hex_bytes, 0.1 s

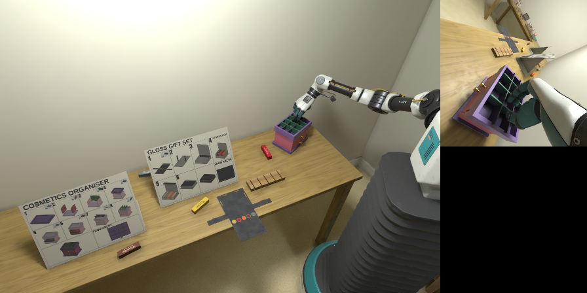R 429 1034 1307, -20 97 14, -70 -4 -71, 17, tips 14 31 124, 24 63 126, 6 62 125, -10 41 59, -22 40 54. Base. Camera 1981, -1 69 72, 100 2 0

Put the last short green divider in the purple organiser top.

7D1808747800800800D4A8008008008008008008017F47FF8017EE8248097EE81C800800800
